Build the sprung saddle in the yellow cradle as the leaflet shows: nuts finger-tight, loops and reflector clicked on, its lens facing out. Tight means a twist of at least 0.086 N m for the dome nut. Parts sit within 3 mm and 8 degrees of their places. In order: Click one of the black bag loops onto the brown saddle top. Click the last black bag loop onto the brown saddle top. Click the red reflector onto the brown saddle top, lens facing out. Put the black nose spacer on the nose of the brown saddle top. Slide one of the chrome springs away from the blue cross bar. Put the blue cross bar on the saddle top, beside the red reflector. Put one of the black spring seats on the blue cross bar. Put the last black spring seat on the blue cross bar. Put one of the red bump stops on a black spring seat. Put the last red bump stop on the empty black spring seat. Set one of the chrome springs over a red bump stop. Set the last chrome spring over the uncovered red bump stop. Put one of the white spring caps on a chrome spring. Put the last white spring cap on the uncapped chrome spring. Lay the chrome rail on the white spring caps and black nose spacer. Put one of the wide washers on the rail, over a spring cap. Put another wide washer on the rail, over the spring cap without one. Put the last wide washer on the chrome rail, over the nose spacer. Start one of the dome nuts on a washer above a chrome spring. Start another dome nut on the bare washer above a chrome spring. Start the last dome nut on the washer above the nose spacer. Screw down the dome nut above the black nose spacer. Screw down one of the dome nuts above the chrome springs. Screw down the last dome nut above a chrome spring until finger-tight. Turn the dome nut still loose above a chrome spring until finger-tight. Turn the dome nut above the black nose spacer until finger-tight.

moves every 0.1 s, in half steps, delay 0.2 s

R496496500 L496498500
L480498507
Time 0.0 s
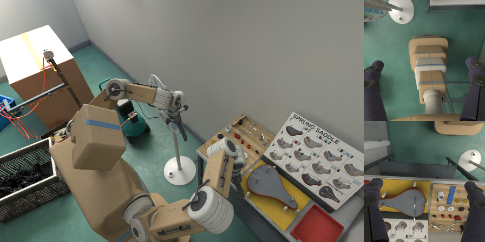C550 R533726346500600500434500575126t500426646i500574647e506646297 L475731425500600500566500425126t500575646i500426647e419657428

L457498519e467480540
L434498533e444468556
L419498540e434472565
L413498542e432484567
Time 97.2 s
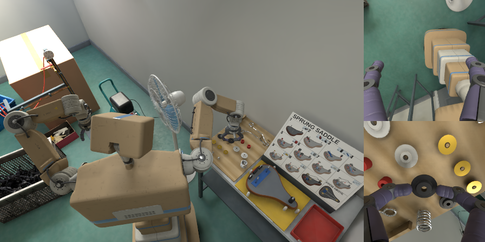C550 R556788444500600500400500502033t500474630i500524630e514684434 L366737423500600500599500513126t500575646i500426647e325662389

R570452405498464500500e564478475
R568452405498464500500
R568452405500464500500
R570452405500464500500
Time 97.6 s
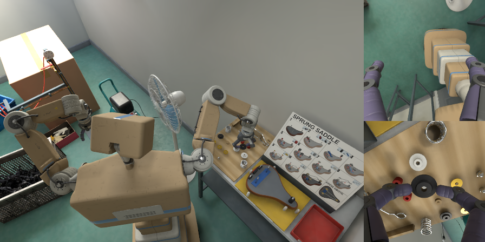C550 R571777424500600500403500475033t500474630i500524630e525679430 L366736423500600500599500513126t500575646i500426647e325662389

R568452407498464500500
R562456413498466500500
R555466422500470500500e555482450
R544490437500476498500e547488455
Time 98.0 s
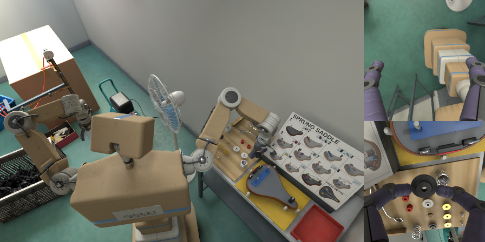C550 R586767404500600500413500450033t500474630i500524630e540675422 L366736423500600500599500513126t500575646i500426647e325662389

R529514456500484498500e536506471
R515522479e521514488
R503522492
hold
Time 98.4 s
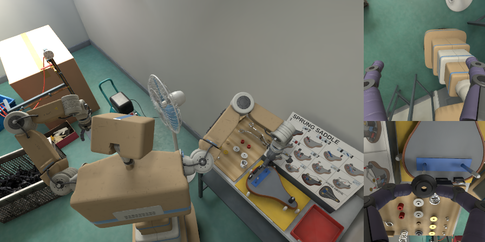C550 R596765391500600500424500435033t500474630i500524630e551674412 L366736423500600500599500513126t500575646i500426647e325662389

R498502498
hold
hold
hold
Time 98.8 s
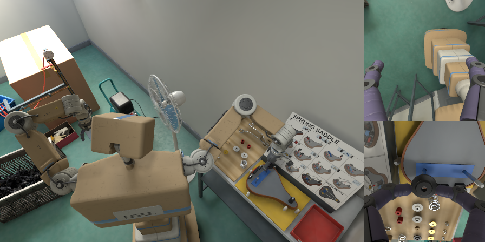C550 R596768390500600500424500435033t500474630i500524630e552675412 L366736423500600500599500513126t500575646i500426647e325663389

hold
R498500498
R498504496
R498506496
R500508498
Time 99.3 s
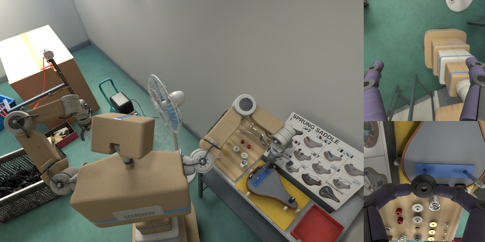C550 R596769390500600500424500435033t500474630i500524630e552676412 L366736423500600500599500513126t500575646i500426647e325663389

R500518498
R498530498
R498540496
R498544498
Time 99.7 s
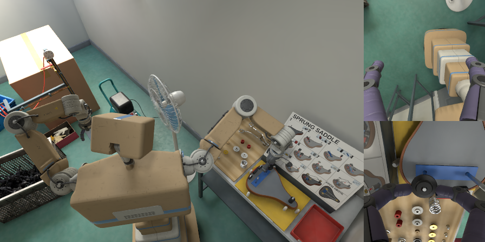C550 R596773390500600500424500435033t500474630i500524631e553677412 L366736423500600500599500513126t500575646i500426647e325663389

R498544498
R498538498
R498526496
R498514498
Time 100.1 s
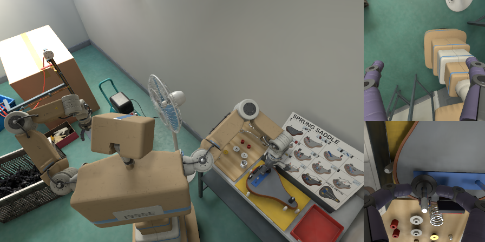C550 R596783390500600500424500435033t500474630i500524631e556683412 L366736423500600500599500513126t500575646i500426647e325663389

hold
R500498498
hold
hold
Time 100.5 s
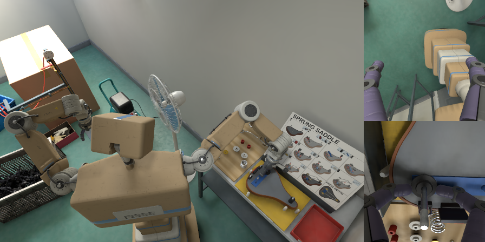C550 R596786390500600500424500435033t500474630i500524631e557686412 L366736423500600500599500513126t500575646i500426647e325663389

Rt500505498i500492497
Rt500502499i500497499
Rt500499500i500501500
Rt500496500i500503500
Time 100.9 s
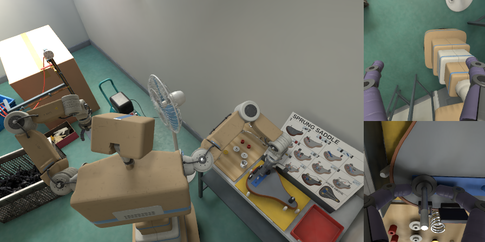C550 R596786390500600500424500435033t500474630i500524631e557686412 L366736423500600500599500513126t500575646i500426647e325663389

Rt500495501i500505500
Rt500496500
Rt500499500i500503500
hold
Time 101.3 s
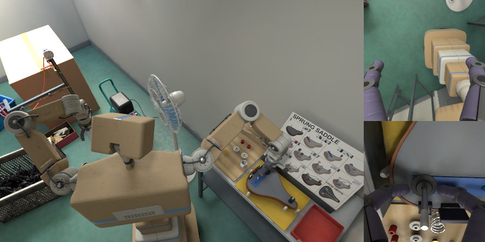C550 R597786390500600500424500435040t500470631i500527631e557686412 L366736423500600500599500513126t500575646i500426647e325663389

R498494498
R498478498
R496458500500498500500
R485448515500494500500
R468450534500490500500t500499500i500502500
